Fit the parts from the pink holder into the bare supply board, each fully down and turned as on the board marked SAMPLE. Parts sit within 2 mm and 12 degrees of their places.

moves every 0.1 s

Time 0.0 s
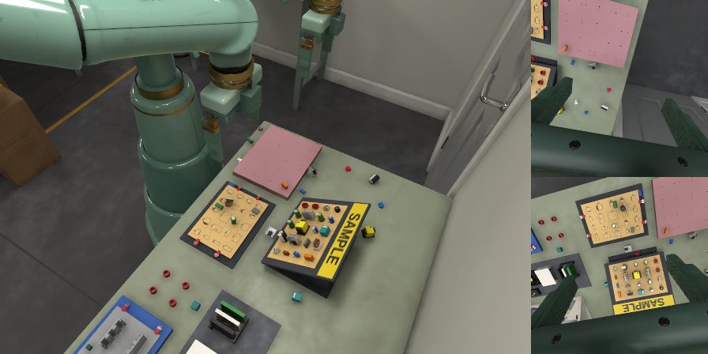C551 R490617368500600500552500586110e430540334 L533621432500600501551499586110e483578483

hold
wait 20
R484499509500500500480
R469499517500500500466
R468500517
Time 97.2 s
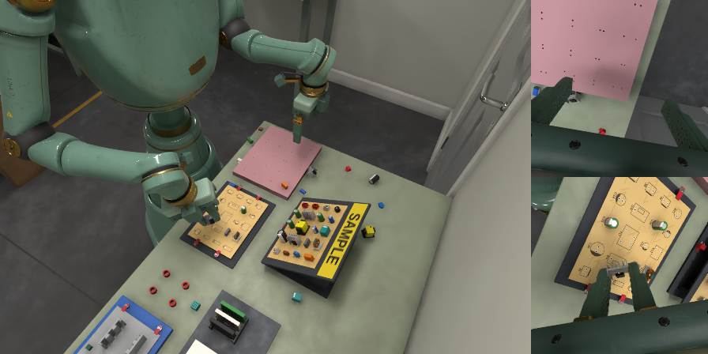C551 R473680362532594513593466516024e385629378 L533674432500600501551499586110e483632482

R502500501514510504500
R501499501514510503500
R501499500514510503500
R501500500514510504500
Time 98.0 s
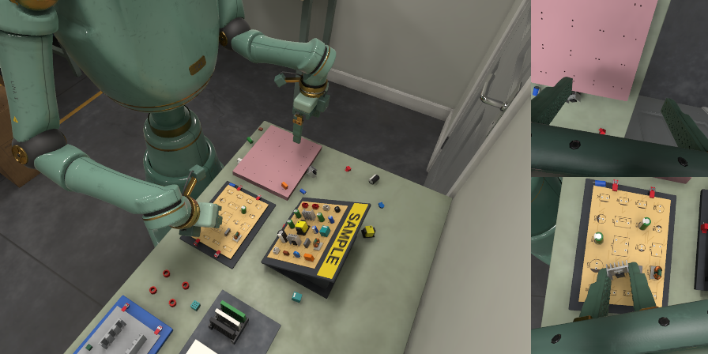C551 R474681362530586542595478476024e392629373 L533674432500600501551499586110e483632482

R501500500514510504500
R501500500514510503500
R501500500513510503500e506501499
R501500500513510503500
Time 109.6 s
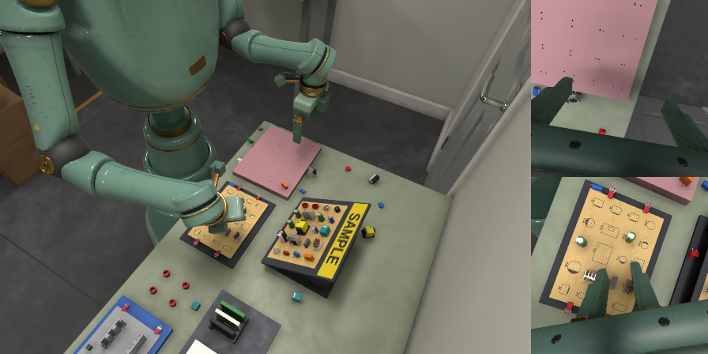C551 R485679363517590540598479504028e407629367 L533674432500600501551499586110e483632482

R509499502490487497500
R509500502490487497500
R510500501489487497500
R510499501489487498500
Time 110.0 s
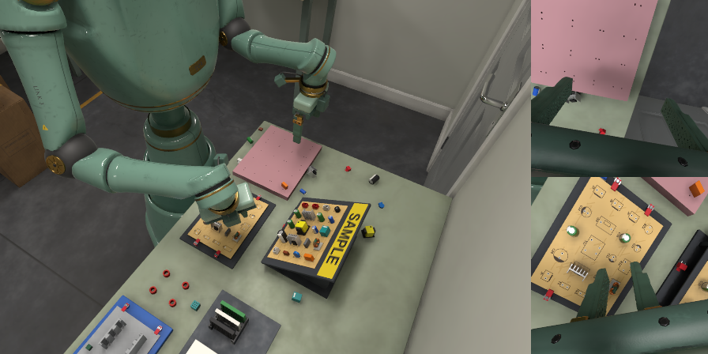C551 R489679364514595529594478527028e410629367 L533674432500600501551499586110e483632482

R510499502490487498500
R510499502490487497500
R510499502489487497500
R510499501489487497500
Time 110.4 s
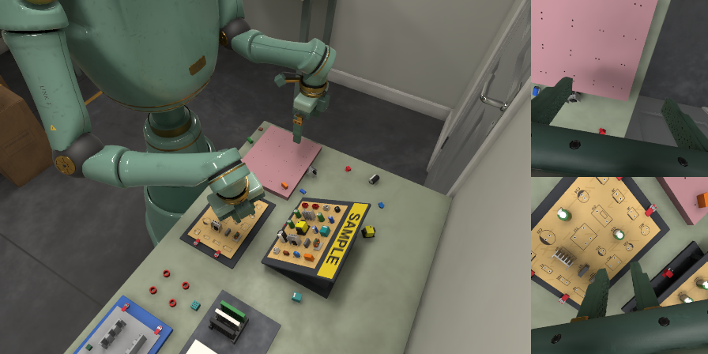C551 R493679365513598516585481549028e414629367 L533674432500600501551499586110e483632482

R510499501490487497500
R510499501490487497503
R510499501490487497500
R511498502489487497500
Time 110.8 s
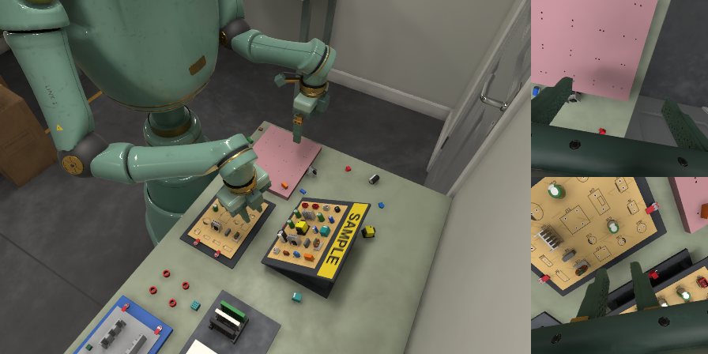C551 R498679365515599503573486567028e416628367 L533674432500600501551499586110e483632482

R511498502489487497500
R511499502490487497496
R511499501490487497500
R512500502490487497500
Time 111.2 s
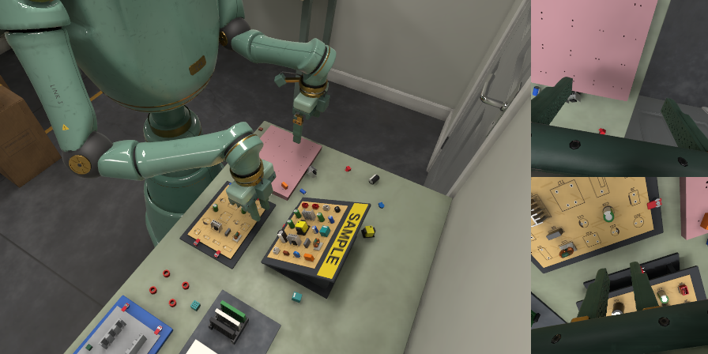C551 R503678366520598491557496582027e419628366 L533674432500600501551499586110e483632482

R515506502493490496500
R518512502496493495500
R520515502497494495500
R520516502497495495500
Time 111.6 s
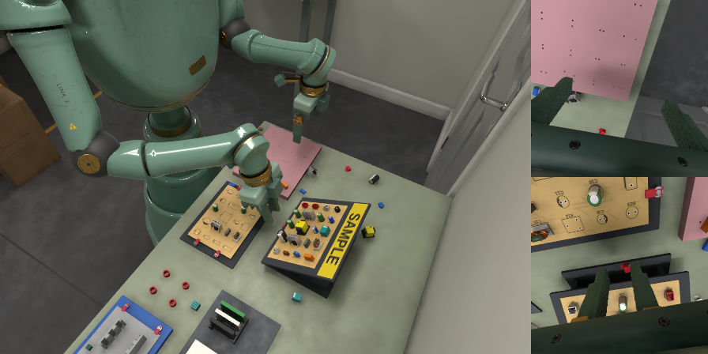C551 R510683367527595486546500589027e423627366 L533674432500600501551499586110e483632482

R516516500
R510515498500499498500
R505509498
hold
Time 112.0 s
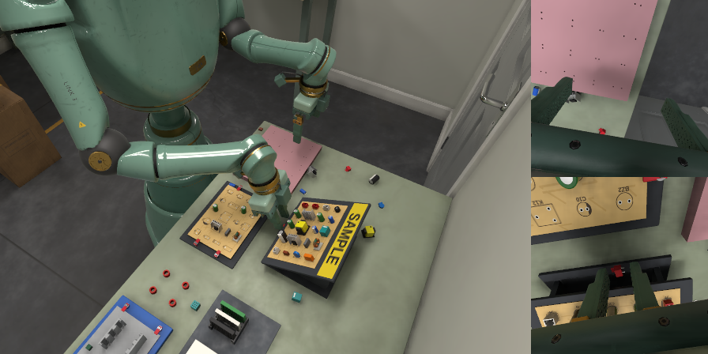C551 R515689366531594485543500590027e427627367 L533674432500600501551499586110e483632482

hold
hold
R500501500500501500503
R501503499
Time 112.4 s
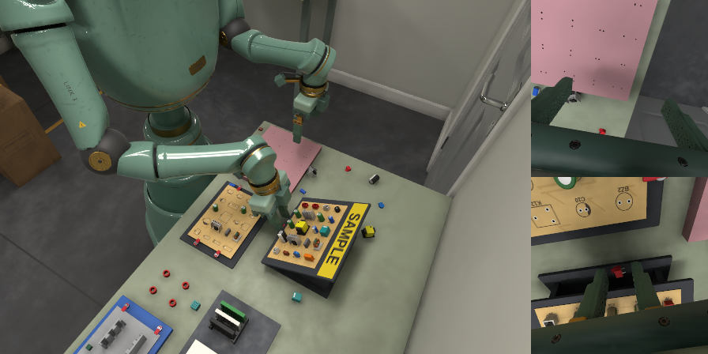C551 R515689366531594485544500590030e427627367 L533674432500600501551499586110e483632482

R502504499501500500495
R502505499501500500500
R502506499
R502506499
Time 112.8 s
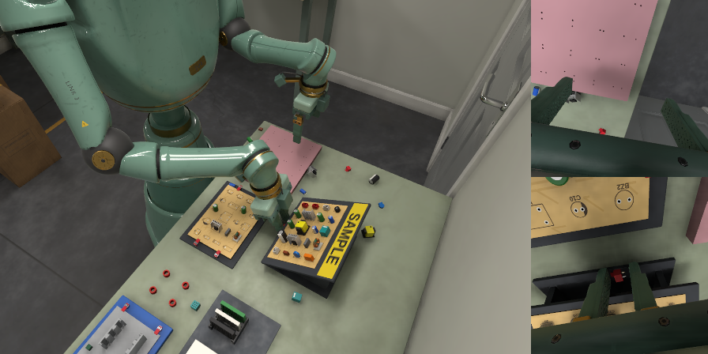C551 R516692366531594486544499590025e428626368 L533674432500600501551499586110e483632482

R501503500
R500501500
hold
hold
R500500500500500500497
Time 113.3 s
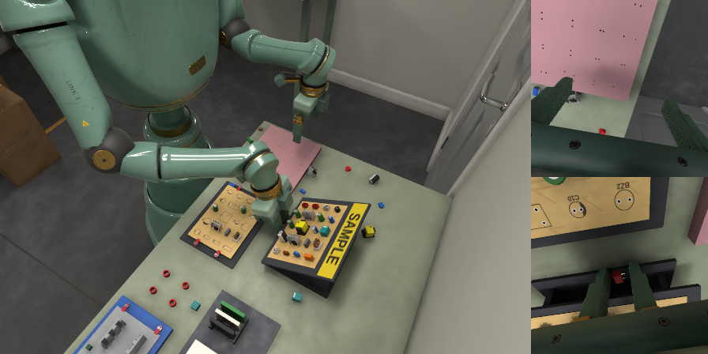C551 R517692366531594486544499590025e428626368 L533674432500600501551499586110e483632482

hold
R500500501500500500497
hold
R500500501500500500497
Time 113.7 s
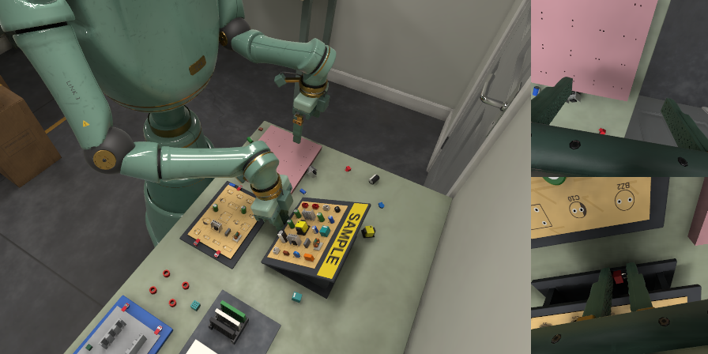C551 R516692366531594485544500590016e428626368 L533674432500600501551499586110e483632482

hold
R500500500500500500497
hold
R500500500500500500497
hold
hold
R500500500500500500496
R500500500500500500508
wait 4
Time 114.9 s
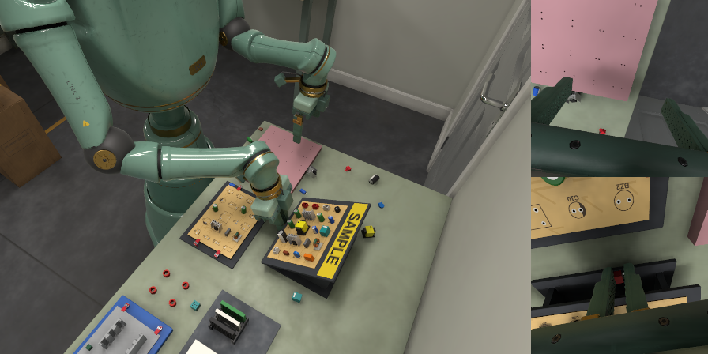C551 R517693366531594485544500590013e429626368 L533674432500600501551499586110e483632482

R497497502
R494493503
R491488504
R489483504
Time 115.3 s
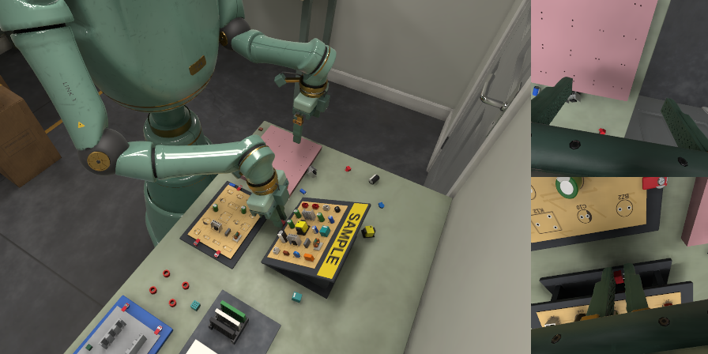C551 R514689367531594485544499590013e426627368 L533674432500600501551499586110e483632482

R490481504
R489483504
R481490506501501501500
R472497509502502502500
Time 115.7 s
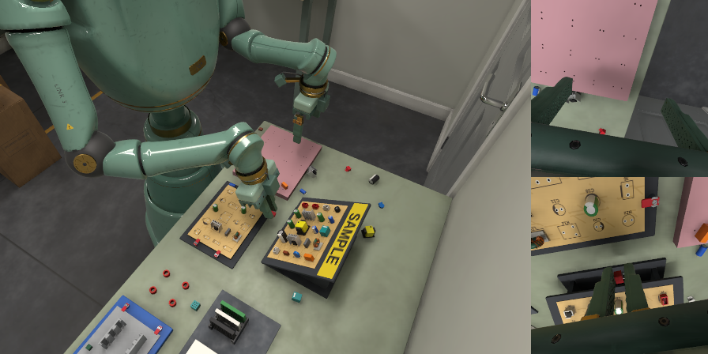C551 R507683370530594486545499589013e419628367 L533674432500600501551499586110e483632482

R468501511503502503500
R467502512503502503500
R467502511502502503500e475501500
R468501511502503503500e475499499
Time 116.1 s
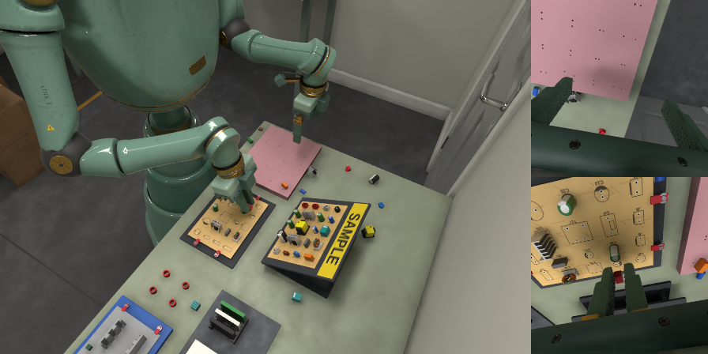C551 R492683375526596489548497588013e408629368 L533674432500600501551499586110e483632482

R468501511503503503500
R470502510503502503500
R481511506
R494519502
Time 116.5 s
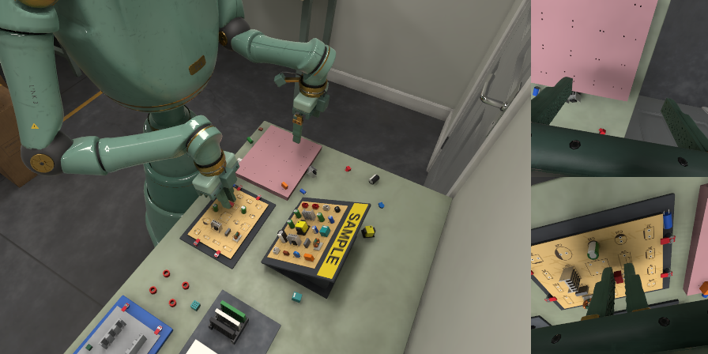C551 R482686378523597491550496586013e399629368 L533674432500600501551499586110e483632482

R500514500
R500504500
hold
hold
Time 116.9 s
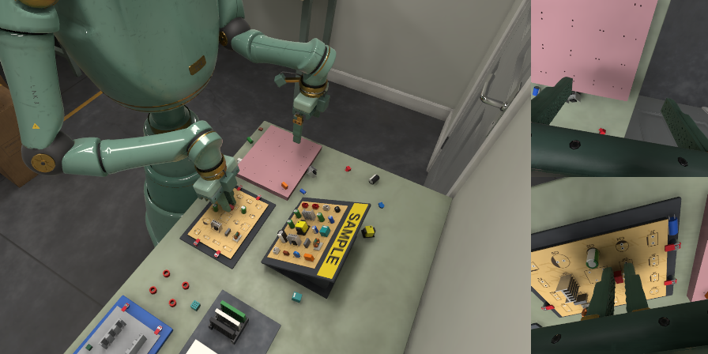C551 R482689378523597491550496586013e399629369 L533674432500600501551499586110e483632482

R500501500
R500503500
R500503500
R500502500
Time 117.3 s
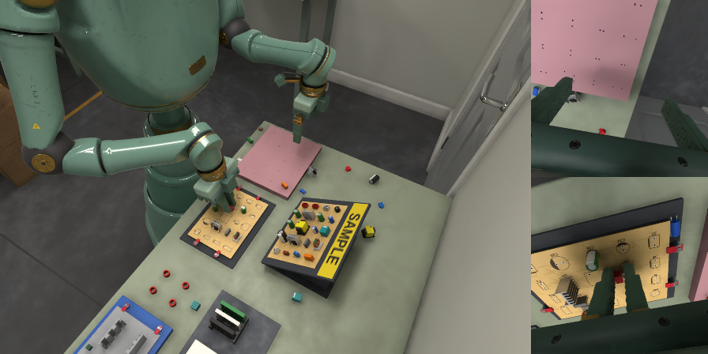C551 R482690378522597491550496586013e399629369 L533674432500600501551499586110e483632482

hold
hold
R500500500
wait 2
R500500500500500500515
R500500500500500500508
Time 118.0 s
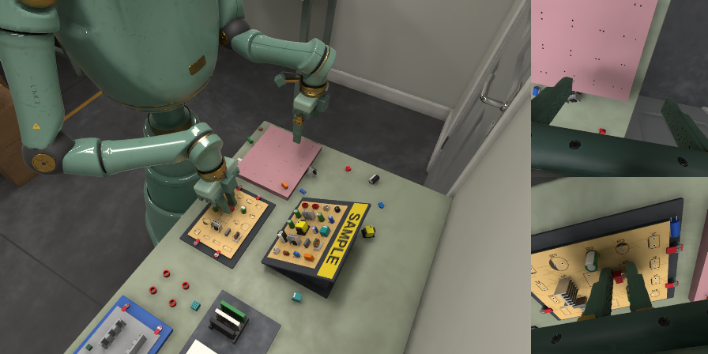C551 R482690378523597491550496586028e399629369 L533674432500600501551499586110e483632482

R500500500500500500497
R500500501
R500500500500500500497
hold
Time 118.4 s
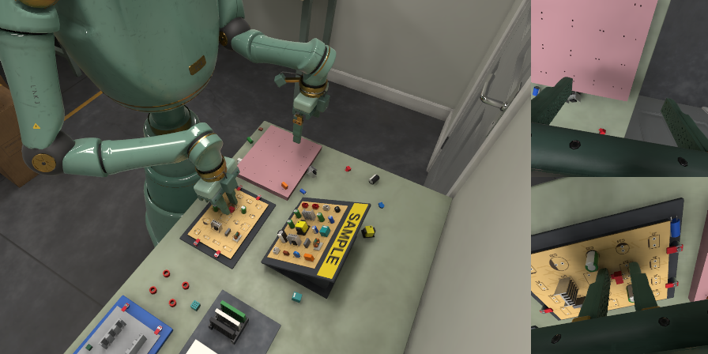C551 R482690378522597491550496586023e399629369 L533674432500600501551499586110e483632482

hold
hold
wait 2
R500488500500500500503
R499478500500499499500
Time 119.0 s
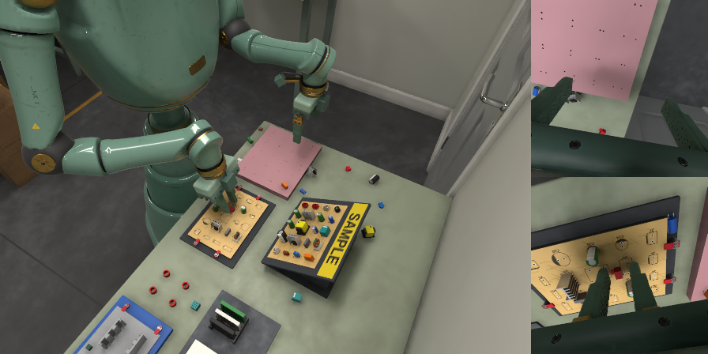C551 R482687378523597491550496586025e399629369 L533674432500600501551499586110e483632482

R499484499500493497497
R500495499501487495500
R500499499502485494500
R500499499501484493500
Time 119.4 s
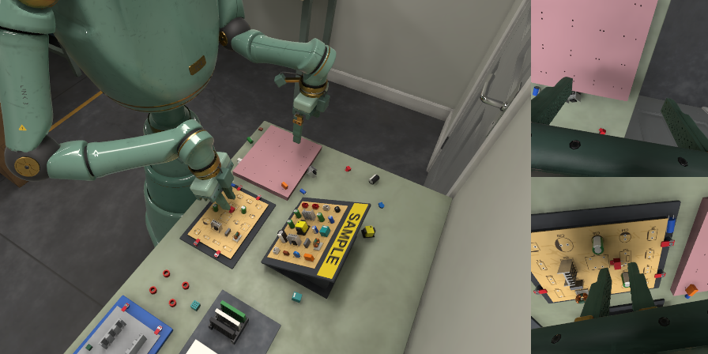C551 R482684377531595497533492594022e395626363 L533674432500600501551499586110e483632482

R500500499501483493500
R500500500502484494500
R501499499502484494503
R500498499501484493500
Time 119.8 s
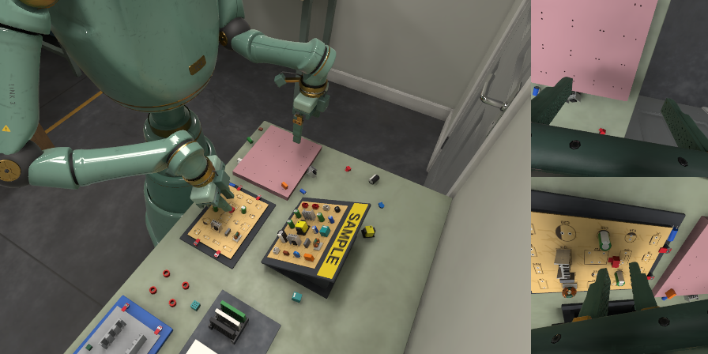C551 R482684377540591508507488599025e392621355 L533674432500600501551499586110e483632482

R500499499501484493497
R500500500502484494500
R500500499502483494500
R500499498501483493500
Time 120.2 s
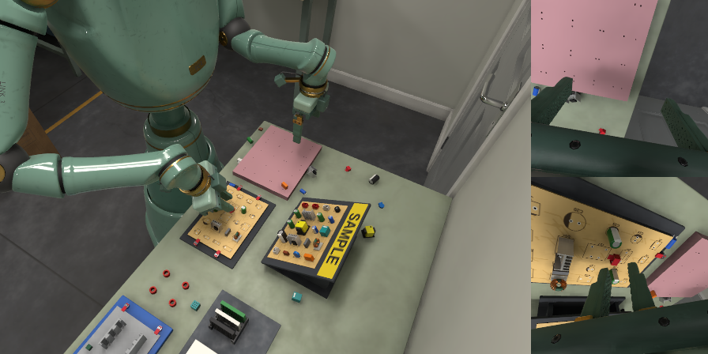C551 R482684377545587520481487597022e390615349 L533674432500600501551499586110e483632482

R499499499501484493500
R499499499502484494500
R500499499502484494503
R500499498501484493500
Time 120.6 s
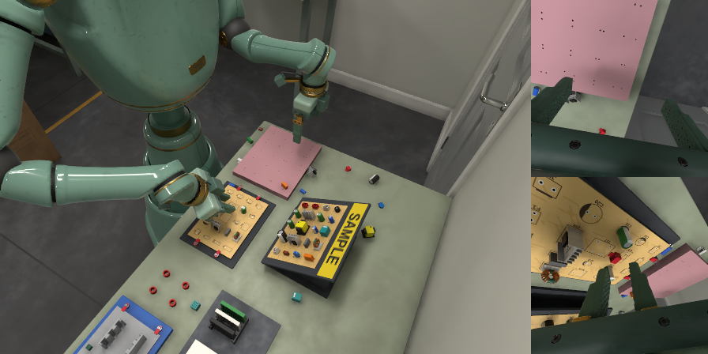C551 R482684376547582533457488590025e391610343 L533674432500600501551499586110e483632482

R500499499501483493497
R500499499502483494500
R500499499501484494500
R500499499501484493497
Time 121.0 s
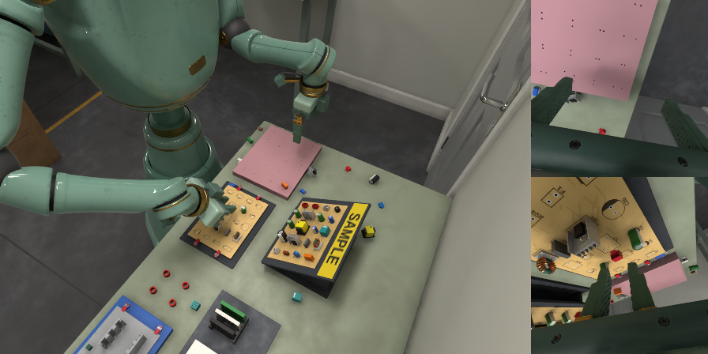C551 R481683376545577546436492576019e394607339 L533674432500600501551499586110e483632482

R500500499501483493500
R500499499501483493500
R500499500501484494500
R500500500501485494500
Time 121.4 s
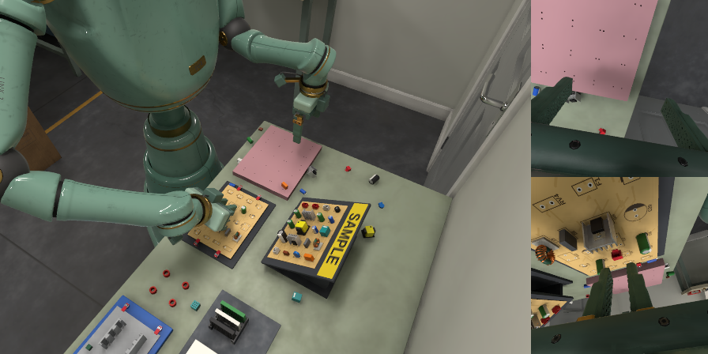C551 R481683375539572558418498558019e397608339 L533674432500600501551499586110e483632482

R500505500501490496500
R500510500
hold
R499502500
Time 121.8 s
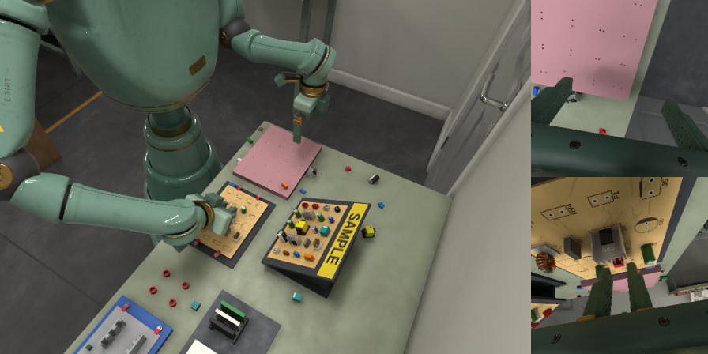C551 R481686375537570561415500553019e399610341 L533674432500600501551499586110e483632482

hold
hold
R500502501
R501504502500501500500
R501504502
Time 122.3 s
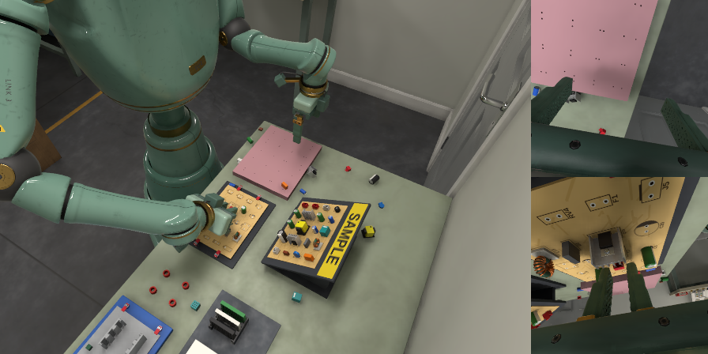C551 R482687375538570560415500553019e400611341 L533674432500600501551499586110e483632482

R501504502499501500500
R501504502
R501503503500501501500
hold
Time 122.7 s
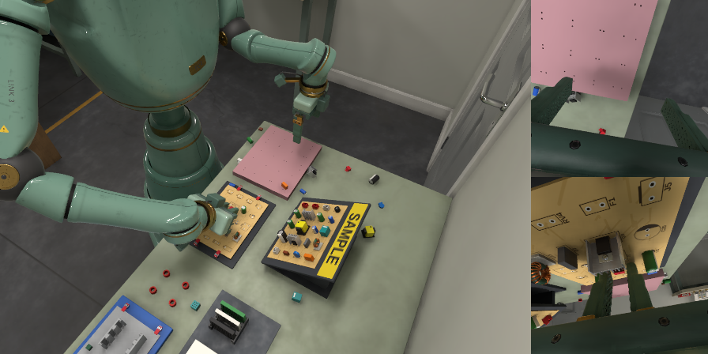C551 R482689376538571559416499555019e400612342 L533674432500600501551499586110e483632482

R500500500500500500500
R500500500
hold
R500500500500500500497
hold
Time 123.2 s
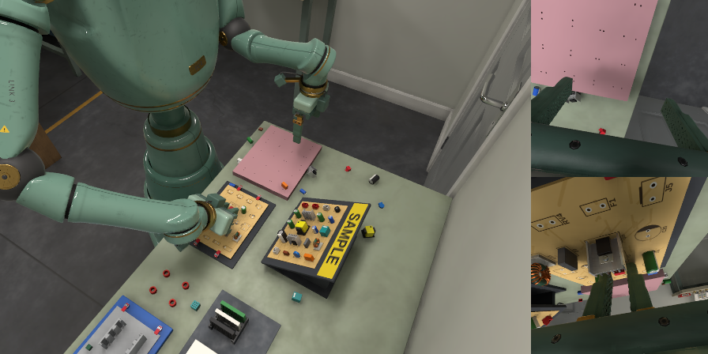C551 R482689376538571559416499555018e400612343 L533674432500600501551499586110e483632482

hold
R500499501500500500497
hold
R500500500500500500497
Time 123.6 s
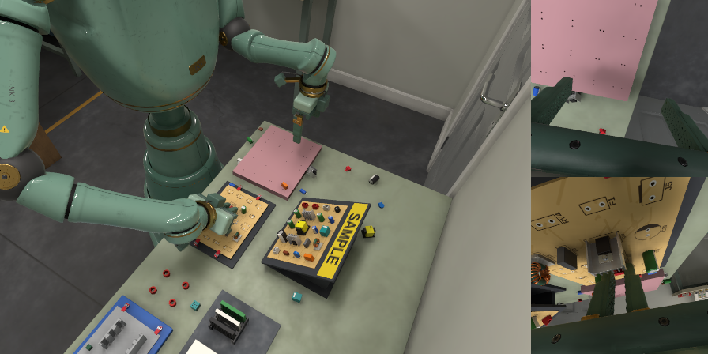C551 R482689376538571559416499555013e400612342 L533674432500600501551499586110e483632482

hold
hold
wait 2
R499488501 L499499505500507500493
R499479501499500500500 L498499511500515500487
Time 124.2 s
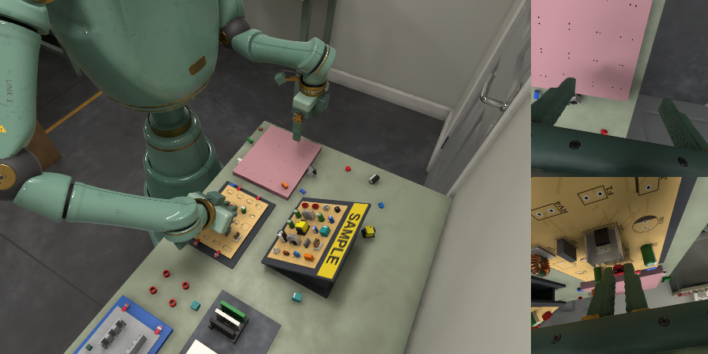C551 R482686376538571559416499555013e400611342 L533673433500600501557499582097e483632483

R500484502494500504500 L497499514500517500500
R502494504488499507500 L497499514500517500493
R503499505486499509500 L498499513500517500500
R502501504486500509500 L498499514500517500493
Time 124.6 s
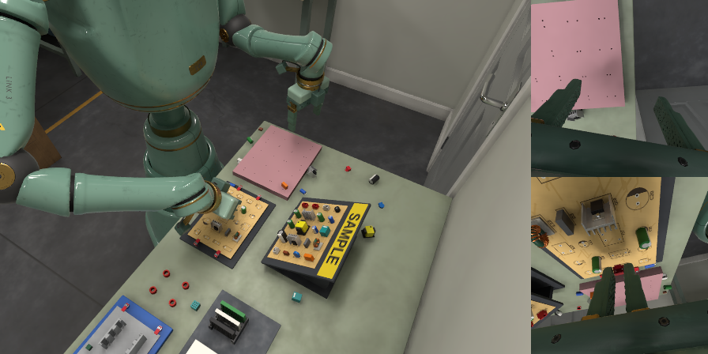C551 R483683378529584546416500554013e402607338 L532673439501600500577499564083e483633490

R502500504485500509500 L498499514500517500500
R501499504485500509500 L498499513500517500494
R502500504485500509500 L498499513500517501500
R502500505485500509500 L497498513500517501493
